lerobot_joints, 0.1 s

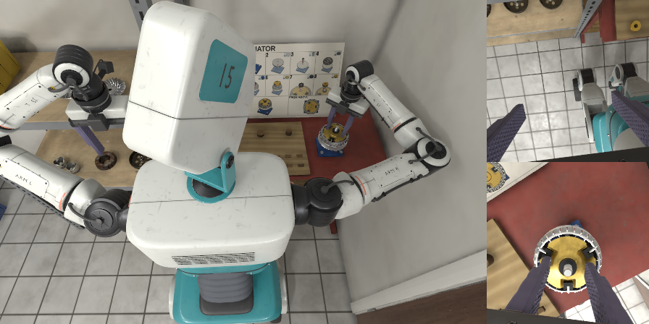R joints 86 73 -77 98 -90 99 -114, 437 -424 117, 0 0 -100, -65 -76 0, 51. L joints 134 60 -77 125 -39 114 -101, 231 240 331, 0 0 -100, 0 -100 0, 128. Torso joints 304. Base. Camera -215 -67 912, 55 0 -83, -4 -100 -2
{"right_j1.pos": 86.4, "right_j2.pos": 72.9, "right_j3.pos": -77.2, "right_j4.pos": 97.9, "right_j5.pos": -89.6, "right_j6.pos": 99.3, "right_j7.pos": -114.4, "right_grip.pos": 39, "left_j1.pos": 134.3, "left_j2.pos": 60.1, "left_j3.pos": -77.4, "left_j4.pos": 124.9, "left_j5.pos": -38.5, "left_j6.pos": 114.4, "left_j7.pos": -100.6, "left_grip.pos": 100, "t1.pos": 304.5, "forward.pos": 0.0, "left.pos": 0.0, "turn_left.pos": 0.0}

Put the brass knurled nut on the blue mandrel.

{"right_j1.pos": 86.8, "right_j2.pos": 72.8, "right_j3.pos": -77.0, "right_j4.pos": 97.8, "right_j5.pos": -89.5, "right_j6.pos": 99.9, "right_j7.pos": -114.1, "right_grip.pos": 39, "left_j1.pos": 134.3, "left_j2.pos": 60.1, "left_j3.pos": -77.4, "left_j4.pos": 124.9, "left_j5.pos": -38.5, "left_j6.pos": 114.4, "left_j7.pos": -100.6, "left_grip.pos": 100, "t1.pos": 304.5, "forward.pos": 0.0, "left.pos": 0.0, "turn_left.pos": 0.0}
